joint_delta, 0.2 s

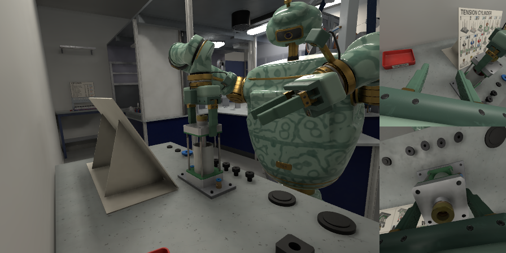R joints 133 23 -110 97 -92 95 -135, 500 -83 1012, 1 1 -100, 13 99 1, 82. L joints 89 60 -64 128 82 -52 -139, 537 118 1070, 61 -66 -43, -74 -68 0, 56. Torso joints 235. Base. Camera 893 317 1125, -64 -74 -18, -75 66 -5

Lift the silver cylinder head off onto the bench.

R537494508469519547456490 B500500500
